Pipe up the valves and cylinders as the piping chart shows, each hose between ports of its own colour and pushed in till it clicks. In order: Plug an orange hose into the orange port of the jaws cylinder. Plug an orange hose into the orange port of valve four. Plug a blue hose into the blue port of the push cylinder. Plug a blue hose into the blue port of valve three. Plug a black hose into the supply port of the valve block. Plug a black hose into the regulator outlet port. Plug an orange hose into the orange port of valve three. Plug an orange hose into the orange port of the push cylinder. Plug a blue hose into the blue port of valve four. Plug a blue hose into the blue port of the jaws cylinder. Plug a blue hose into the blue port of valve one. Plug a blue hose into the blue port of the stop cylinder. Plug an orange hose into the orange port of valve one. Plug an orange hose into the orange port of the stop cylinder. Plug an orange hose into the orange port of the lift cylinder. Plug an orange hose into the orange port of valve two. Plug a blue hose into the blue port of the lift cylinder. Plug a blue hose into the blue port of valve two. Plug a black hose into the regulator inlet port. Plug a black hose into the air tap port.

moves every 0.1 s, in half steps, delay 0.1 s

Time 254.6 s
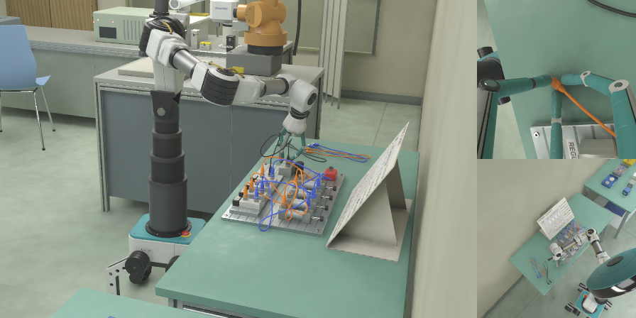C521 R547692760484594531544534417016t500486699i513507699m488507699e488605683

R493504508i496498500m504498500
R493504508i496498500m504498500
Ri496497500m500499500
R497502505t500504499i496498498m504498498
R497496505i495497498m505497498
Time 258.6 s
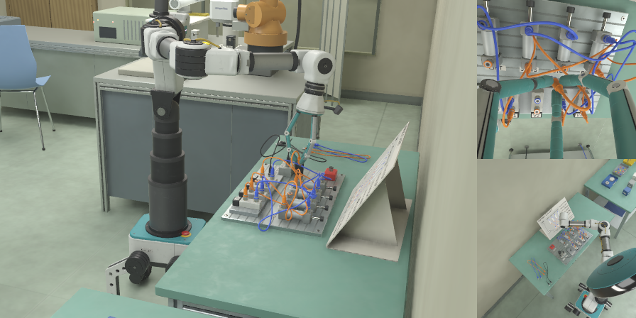C521 R547658662486598488434482428010t500488699i510505699m490506699e465582668

R462580471t500501500i494499498
R479564486
R490536497
hold
Rt500502499i495497498m505497498
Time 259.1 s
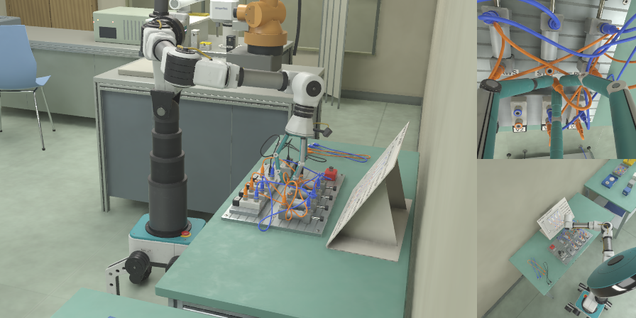C521 R542671657485598488433481428010t500488699i510506699m490506699e461587666

hold
hold
R498508501m505498499e501498502
R498520501
R498522501
R500516503
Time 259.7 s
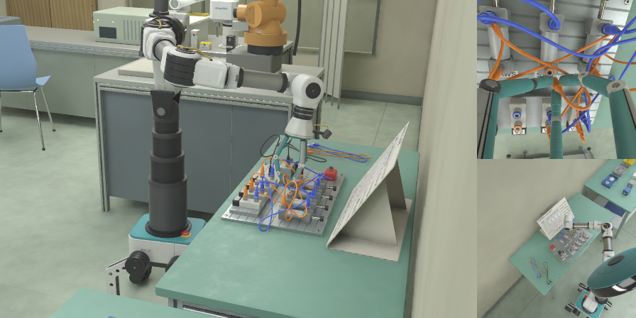C521 R542673657485598488433481428010t500488699i510505699m490505699e461587667

R500508503
hold
hold
Rt500503499i494497498m506497498
Ri493497498
